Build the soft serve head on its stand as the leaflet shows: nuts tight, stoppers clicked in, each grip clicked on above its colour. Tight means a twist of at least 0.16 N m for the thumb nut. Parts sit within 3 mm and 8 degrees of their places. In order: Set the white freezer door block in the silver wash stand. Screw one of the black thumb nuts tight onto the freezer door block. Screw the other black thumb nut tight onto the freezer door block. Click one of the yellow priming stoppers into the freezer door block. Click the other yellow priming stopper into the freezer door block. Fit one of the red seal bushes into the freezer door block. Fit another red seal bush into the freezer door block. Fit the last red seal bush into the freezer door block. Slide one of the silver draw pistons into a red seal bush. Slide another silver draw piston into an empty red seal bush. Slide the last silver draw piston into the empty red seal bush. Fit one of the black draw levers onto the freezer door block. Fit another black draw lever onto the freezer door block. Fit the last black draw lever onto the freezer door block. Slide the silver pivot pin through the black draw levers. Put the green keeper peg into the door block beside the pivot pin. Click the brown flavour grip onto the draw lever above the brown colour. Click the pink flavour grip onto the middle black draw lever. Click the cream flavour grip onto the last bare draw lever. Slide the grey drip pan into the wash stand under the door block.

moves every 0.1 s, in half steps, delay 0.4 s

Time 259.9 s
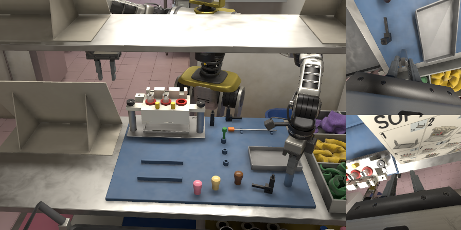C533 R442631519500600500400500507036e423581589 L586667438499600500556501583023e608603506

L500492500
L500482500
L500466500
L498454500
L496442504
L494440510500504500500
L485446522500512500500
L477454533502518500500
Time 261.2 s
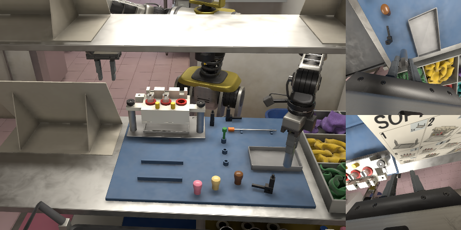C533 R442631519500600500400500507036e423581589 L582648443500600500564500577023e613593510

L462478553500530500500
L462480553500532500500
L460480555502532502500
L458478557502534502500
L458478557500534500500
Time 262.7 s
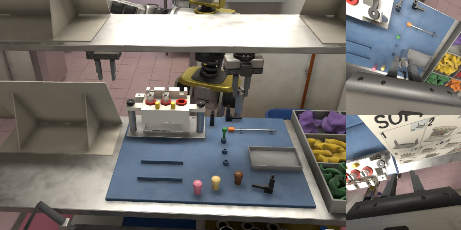C533 R442631519500600500400500507036e423581589 L551630487500600500600500502023e617583515

L415500541500516502500e426484488
L415500543500516500500e424484492
L417500545500516500500
L423498544500516502500
L437500536500512502500
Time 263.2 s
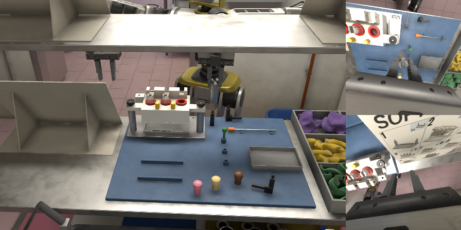C533 R442631519500600500400500507036e423581589 L529628501500600500598500479023e599577511

L451504526500510500500
L472516515
L486528506
L496528502
L500522502
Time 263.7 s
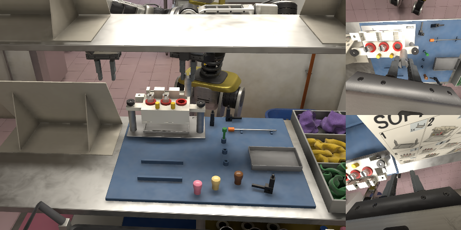C533 R442631519500600500400500507036e423581589 L511628511500600500594500467023e583575511

hold
L500504500
hold
hold
L500504500
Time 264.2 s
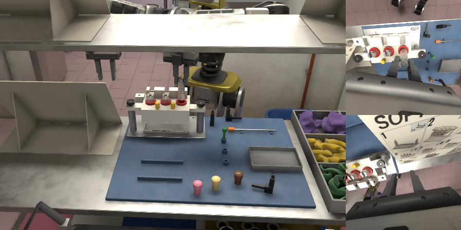C533 R442631519500600500400500507036e423581589 L507634513500600500594500465023e579577510

L500508502e500496502
L500510502
L500508502500502500500
L500510500
L500508498
L500506498
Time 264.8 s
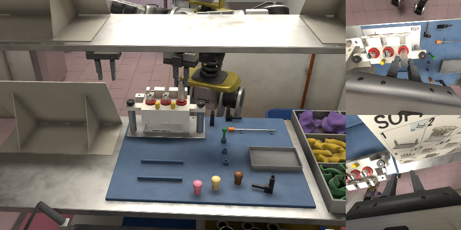C533 R442631519500600500400500507036e423581589 L507635513500600500594500465023e579577510

hold
hold
hold
L500504500
L500512500
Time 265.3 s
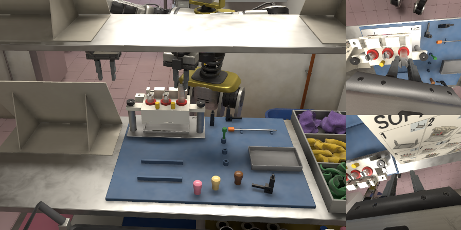C533 R442631519500600500400500507036e423581589 L507637513500600500593500464023e579578510

L502518500
L502522500
L500522500
L500522500
L500522500
L498522500
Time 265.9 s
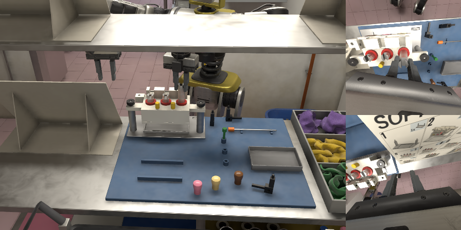C533 R442631519500600500400500507036e423581589 L507640513500600500593500464023e579579509

L498524502
L498524502
L500520500
L500514500
hold
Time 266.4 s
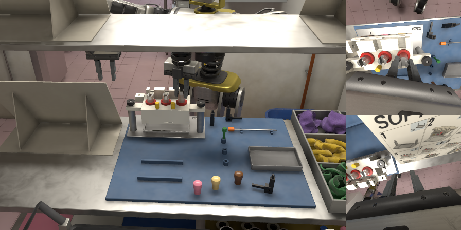C533 R442631519500600500400500507036e423581589 L507646513500600500593500464023e578582508

L500504500
hold
hold
L500504500500500500514
L500504500500500500513
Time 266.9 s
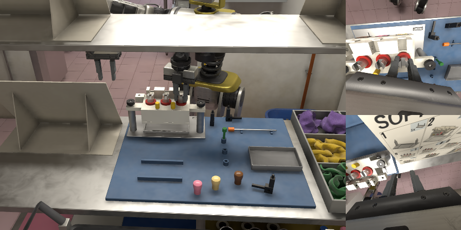C533 R442631519500600500400500507036e423581589 L507650513500600500593500464023e578584507

hold
hold
hold
hold
L500492500
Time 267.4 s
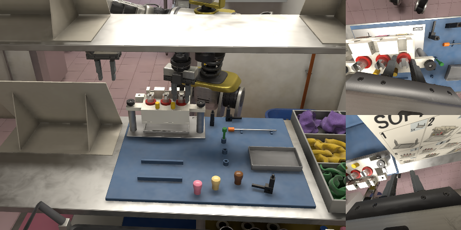C533 R442631519500600500400500507036e423581589 L507651513500600500593500464036e578584507

L500484500
L500468500
L502458500e506476508
L508456502500498500500
L518464507498496500500
L532480511496494502500
L545494517494490502500
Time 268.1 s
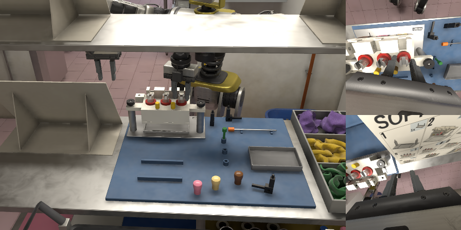C533 R442631519500600500400500507036e423581589 L507646513500600500593500464036e578581508

L563502522492488502500
L575506524490486502500
L577508524490486502500
L573510522492486502500e569494518
L565522518494488502500
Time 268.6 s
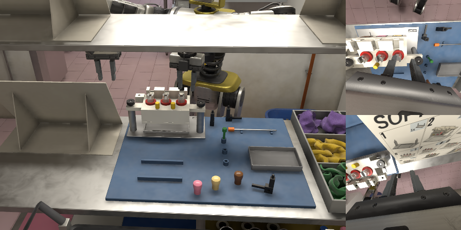C533 R442631519500600500400500507036e423581589 L513640515499600497595500469036e585578509

L552536514494490502500
L532550507496494500500
L514562502
L502568498
L500566496500498500500e485524483
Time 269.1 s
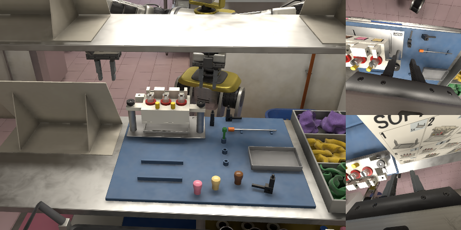C533 R442631519500600500400500507036e423581589 L534644522497599488598501481036e606578513

L500560498e486520488
L502550500e488520490
L502536500
L500522498
L500512498
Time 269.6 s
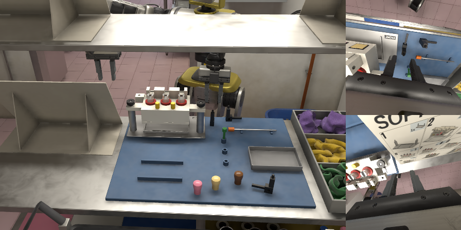C533 R442631519500600500400500507036e423581589 L537659522498599487599500484036e604583510

hold
hold
hold
L498506498500502500500
L498514498
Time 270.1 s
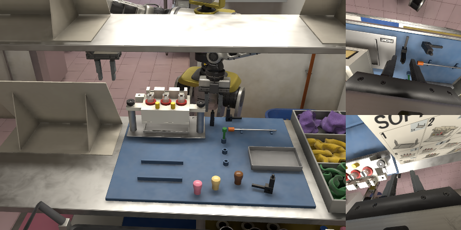C533 R442631519500600500400500507036e423581589 L537667521498599487599500484036e602587508

L498524496
L498530494
L498526494500502500500
L500518494
L500510496
hold
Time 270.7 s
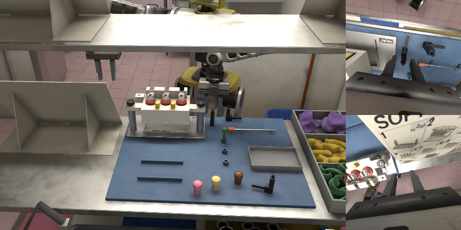C533 R442631519500600500400500507036e423581589 L537670521498599487599500483036e602589507

hold
hold
L500500500498500500464
hold
hold
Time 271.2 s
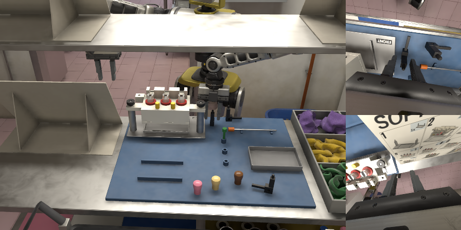C533 R442631519500600500400500507036e423581589 L536675520497599487598500482036e601591506

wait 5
L500490502
L502480502
L502466500
L500456500
L500450502502496500500
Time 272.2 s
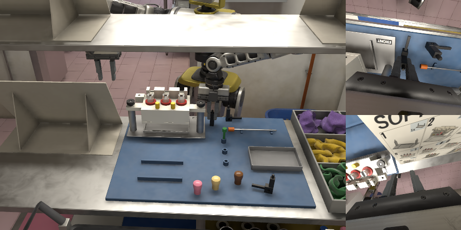C533 R442631519500600500400500507036e423581589 L536674520497599486598500482013e601591506

L500450504502490500500e510470512
L500458502502484502500
L498470500502480502500
L498474500504474502500
L500472502504470502500
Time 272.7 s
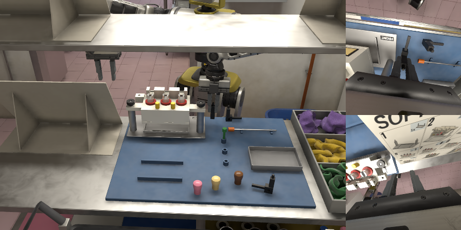C533 R442631519500600500400500507036e423581589 L537664520497599487599500484013e604585509

L500472504504468504500
L498474502506468504500
L498474500506468502500
L500472500504468502500
L500472502504468502500e502480510
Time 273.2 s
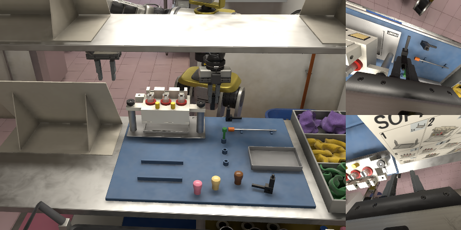C533 R442631519500600500400500507036e423581589 L536655521498599489600503507013e606582511

L500472502504468502500
L498474502504468500500
L498474502504468500500
L498474502504468502500
L498472502504468502500
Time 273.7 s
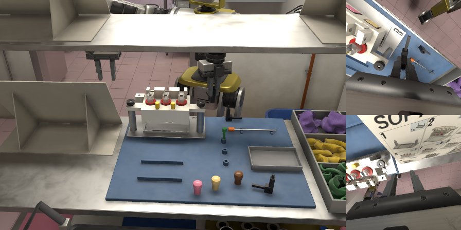C533 R442631519500600500400500507036e423581589 L536649521498600492594504534013e607579513

L500472502504468500500
L500474502504468500500
L498474502504468500500
L498472502504468500500e500482512
L498474502504470500500
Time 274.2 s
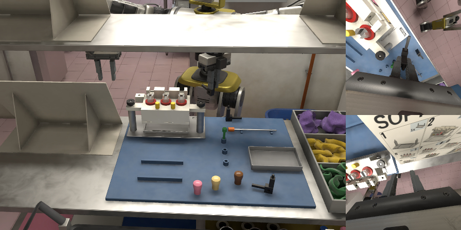C533 R442631519500600500400500507036e423581589 L536641522499600496578503562013e607575515

L496476500502470500500
L494480500502470500500
L490486502504470500500
L484492501504470500500
L480496501502470498500
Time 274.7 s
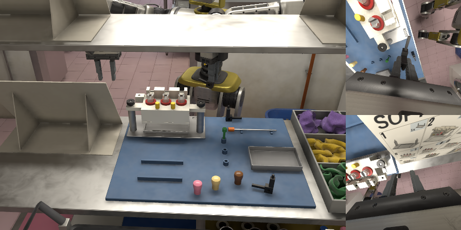C533 R442631519500600500400500507036e423581589 L535634522500600499559501581013e607572517

L478498501502468498500
L476500503502466500500e474482505
L474500503502464500500
L474498503502464500500
L474498503502464500500
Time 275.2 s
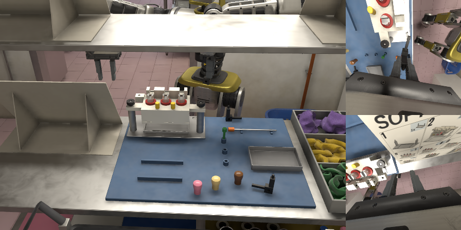C533 R442631519500600500400500507036e423581589 L532631522500600501534499594013e604569518

L476500503502466498500
L476500503502466498500
L474498503502464498500
L474498501502464498500
L476498501504464498500
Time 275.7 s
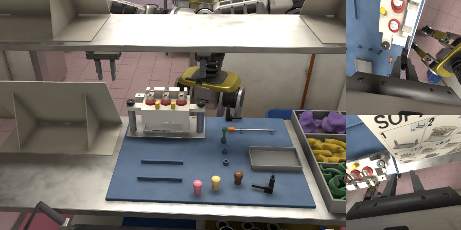C533 R442631519500600500400500507036e423581589 L525631523500600503502497600013e597565518

L476500501502466498500e476486509
L476500501502466498500
L476500503502464498500
L476500503502464498500
L474500503502466498500
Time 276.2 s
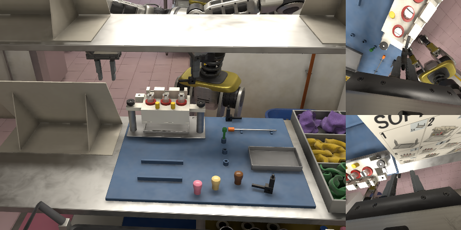C533 R442631519500600500400500507036e423581589 L518630524501600507466494594013e588562520

L474500503502466496500
L474500503502464496500
L474500503502464496500
L474498503502464498500
L474498503502466498500
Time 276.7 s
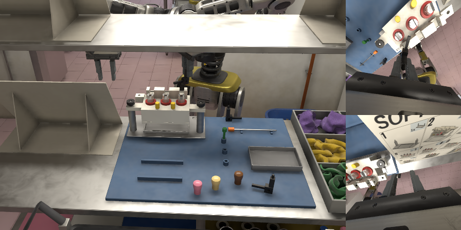C533 R442631519500600500400500507036e423581589 L511630525501600509438494578013e581560522

L476498503502466496500e472490515
L478498503502466496500
L478498503502466496500
L478500501502466496500
L472500501502470496500
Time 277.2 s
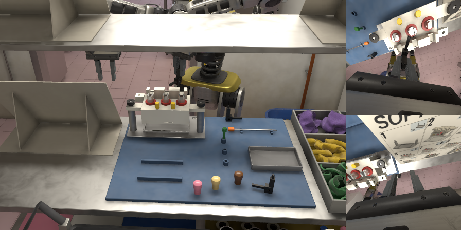C533 R442631519500600500400500507036e423581589 L505630525501599511417495556013e575558524

L462500503502474496500
L450500506502476496500
L438500508500476498500
L436502506500480498500
L444504502500484498500
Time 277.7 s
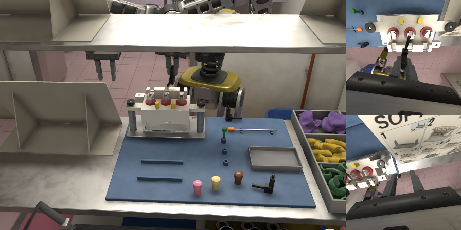C533 R442631519500600500400500507036e423581589 L498630526501599513403498526013e565557527

L460512501500490500500
L474522501500494500500
L486522502
L496518500498498500500
L500510500
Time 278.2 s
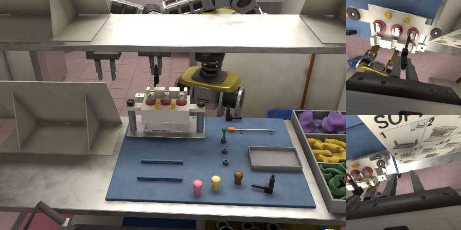C533 R442631519500600500400500507036e423581589 L483630527501599514400500508013e551562530

L502504500500500500500
L500500500
hold
hold
L500502502
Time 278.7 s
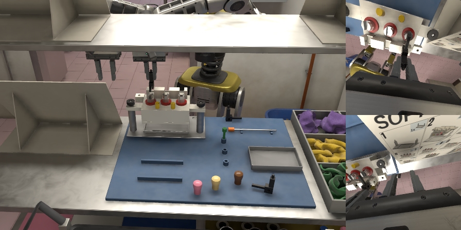C533 R442631519500600500400500507036e423581589 L480635528501599513400500505013e549564530

L500506502
L500510500
L500512498
L500512498
L500516498
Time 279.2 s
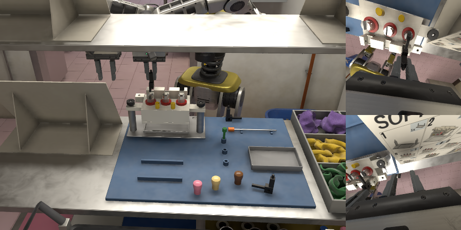C533 R442631519500600500400500507036e423581589 L480635528501599514400500506013e549564530

L500520498
L500524498
hold
hold
L500518500
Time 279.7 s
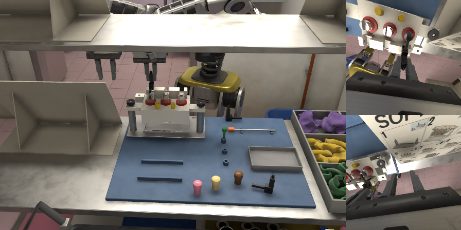C533 R442631519500600500400500507036e423581589 L480636528501599514400500505013e549564530

L500512500
L502504500
L502500500
hold
L504502500
L502502498
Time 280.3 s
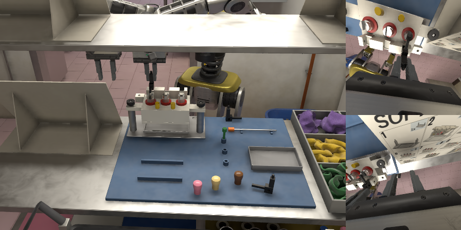C533 R442631519500600500400500507036e423581589 L480636528501599514400500505013e549564530

L502502498
hold
L500502500
hold
hold
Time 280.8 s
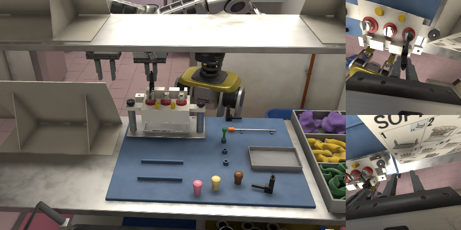C533 R442631519500600500400500507036e423581589 L480636528501599514400500506013e549564530

L502504500
L500506500
L500508500
L500508500
L502508502
L502508502
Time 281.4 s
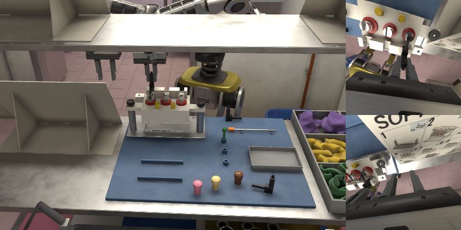C533 R442631519500600500400500507036e423581589 L480637528501599514400500506013e549564530

hold
hold
L502502500
hold
L502500500
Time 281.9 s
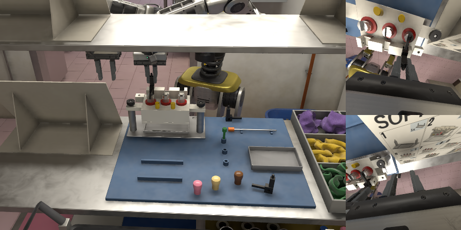C533 R442631519500600500400500507036e423581589 L480638528501599513400500505013e549564529

hold
L500500500500502500500
hold
L500500500500502500500
L498500500
L498502500
L500504500500502500500e496498504
L500506500
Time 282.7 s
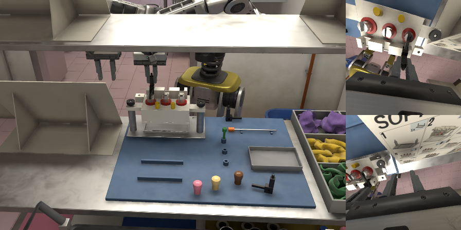C533 R442631519500600500400500507036e423581589 L481638528501599513400500507013e549565529

L500506502
L500504500
hold
hold
hold
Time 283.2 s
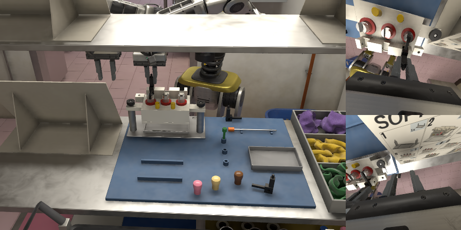C533 R442631519500600500400500507036e423581589 L480639528501599514400500508013e548565530

L500502500
L500504500
L500504500
L500504500
hold
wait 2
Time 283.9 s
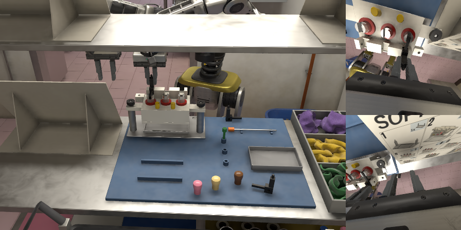C533 R442631519500600500400500507036e423581589 L480640528501599513400500508013e548565530

L500502500
L500504500500498500500
hold
L500502502500498500500
L500502502
hold
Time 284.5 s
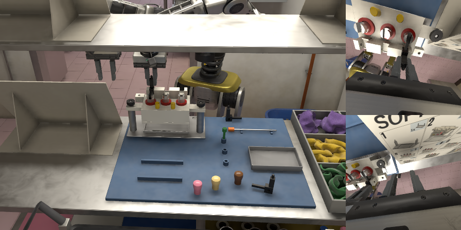C533 R442631519500600500400500507036e423581589 L480641528501599513400500508013e548565529

hold
L500502500500500500519
hold
hold
hold
hold
